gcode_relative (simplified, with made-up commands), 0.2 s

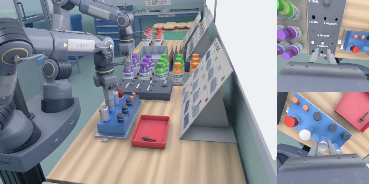R 400 7 62, 0 0 -100, 63 -77 0, 33. L 408 294 107, 0 0 -100, 1 -100 0, 28. Base. Camera 720 -724 475, -23 87 -44, 97 23 -7

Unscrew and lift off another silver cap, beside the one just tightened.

T1 G91 G1 X0.3 Y-0.2 Z0.8 A0.0 B0.0 C9.6 S0.0
